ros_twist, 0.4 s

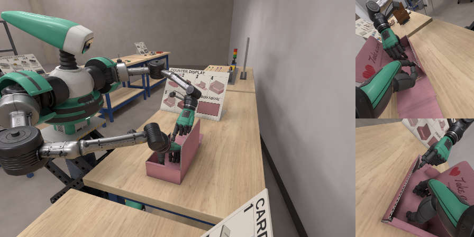R 538 -87 17, 1 1 -100, 9 100 1, 56, tips 14 12 124, 21 83 125, 4 83 125, -13 84 122, -28 85 109. L 524 105 37, -12 0 -99, 0 100 0, 0, tips 33 -78 95, 28 -111 122, 5 -40 63, -10 -37 58, -22 -37 55. Base. Camera 771 -630 497, -30 85 -43, 95 32 -1

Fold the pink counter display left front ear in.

right_twist: {linear: {x: 0.000, y: 0.000, z: 0.000}, angular: {x: 0.00, y: 0.00, z: 0.00}}
right_gripper: {position: 0.041}
right_thumb: {thumb_x: 0.001, thumb_y: -0.002, thumb_z: 0.002}
right_index: {index_x: 0.000, index_y: 0.000, index_z: 0.000}
right_middle: {middle_x: 0.000, middle_y: 0.000, middle_z: 0.000}
right_ring: {ring_x: 0.000, ring_y: 0.000, ring_z: 0.000}
right_little: {little_x: 0.000, little_y: 0.000, little_z: 0.000}
left_twist: {linear: {x: -0.005, y: -0.003, z: 0.001}, angular: {x: 0.00, y: 0.00, z: 0.00}}
left_gripper: {position: 0.000}
left_thumb: {thumb_x: 0.000, thumb_y: 0.000, thumb_z: 0.000}
left_index: {index_x: 0.003, index_y: -0.001, index_z: -0.003}
left_middle: {middle_x: 0.000, middle_y: 0.000, middle_z: 0.000}
left_ring: {ring_x: 0.000, ring_y: 0.000, ring_z: 0.000}
left_little: {little_x: 0.000, little_y: 0.000, little_z: 0.000}
cmd_vel: {linear: {x: 0.000, y: 0.000}, angular: {z: 0.000}}
